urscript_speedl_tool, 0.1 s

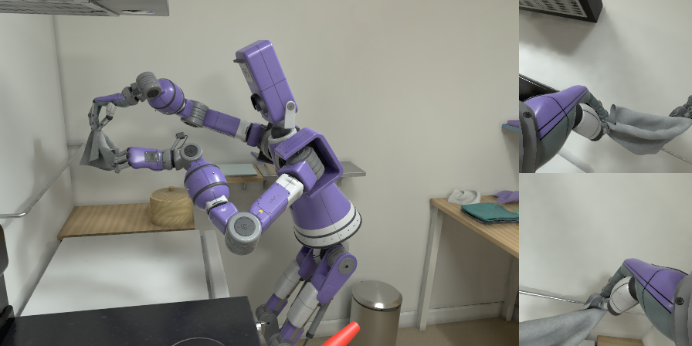R -535 276 1393, -37 90 -24, -93 -35 10, 0, tips 15 39 124, 20 51 126, 9 51 127, -12 46 119. L -415 355 1244, -83 40 38, 54 41 74, 0, tips 15 -46 121, 21 -57 125, 5 -56 124, -12 -52 122. Base. Camera 724, 1 29 96, 100 -2 0

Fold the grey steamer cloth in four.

speedl(in_tool([-0.006, -0.030, 0.022, 0.02, 0.07, 0.01]), a=5) # right
rq_move(255) # right
set_thumb([0.000, 0.000, 0.000]) # right
set_index([0.000, 0.000, 0.000]) # right
set_middle([0.000, 0.000, 0.000]) # right
set_ring([0.000, 0.000, 0.000]) # right
speedl(in_tool([0.007, -0.029, -0.036, -0.12, -0.19, 0.13]), a=5) # left
rq_move(255) # left
set_thumb([0.000, 0.000, 0.000]) # left
set_index([0.000, 0.000, 0.000]) # left
set_middle([0.000, 0.000, 0.000]) # left
set_ring([0.000, 0.000, 0.000]) # left
set_base([0.000, 0.000, 0.00])
